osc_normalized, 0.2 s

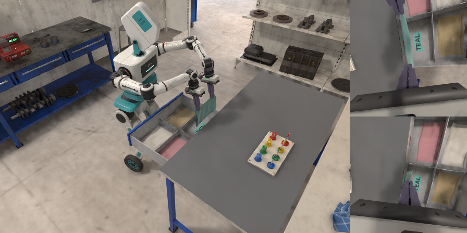R 575 -82 968, 23 -5 -97, -95 19 -23, 2. L 610 90 967, 23 -5 -97, -95 19 -23, 2. Base. Camera 1058 -1258 2052, -36 64 -67, 88 47 -2

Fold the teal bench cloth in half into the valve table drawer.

[0.039, -0.005, -0.134, -0.013, -0.056, 0.000, 0.99, 0.029, -0.014, -0.134, -0.010, -0.059, 0.000, 0.99, 0.000, 0.000, 0.000]
